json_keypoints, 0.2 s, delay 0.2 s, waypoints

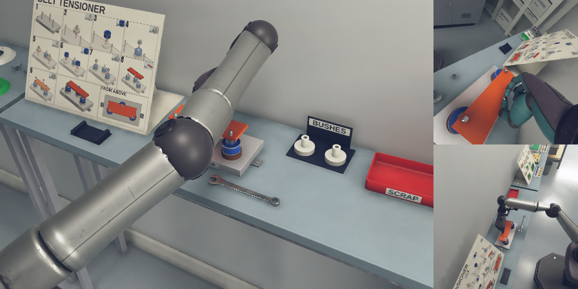R 665 6 959, 1 0 -100, -21 98 0, 2, tips 19 34 106, 20 57 109, 7 45 63, -10 42 56, -22 42 51. Base. Camera -100 -523 1641, 64 43 -64, 52 -85 -6
{"arm": {"points": [664.1, 5.9, 1078.5, 667.5, -4.7, 958.5, 662.8, 16.9, 958.5], "thumb": [18.7, 34.1, 106.3], "index": [19.9, 57.3, 108.6], "middle": [6.7, 45.0, 62.7], "ring": [-10.0, 42.4, 56.3], "little": [-21.6, 41.6, 51.1]}, "base": [0.0, 0.0, 0.000]}

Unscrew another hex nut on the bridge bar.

{"arm": {"points": [666.1, 3.0, 1080.4, 660.1, -12.3, 960.5, 671.0, 17.5, 960.3], "thumb": [18.7, 28.8, 107.6], "index": [19.7, 65.6, 108.2], "middle": [6.7, 44.5, 65.7], "ring": [-10.0, 41.9, 58.8], "little": [-21.4, 41.1, 53.1]}, "base": [-0.2, -0.4, 0.000]}
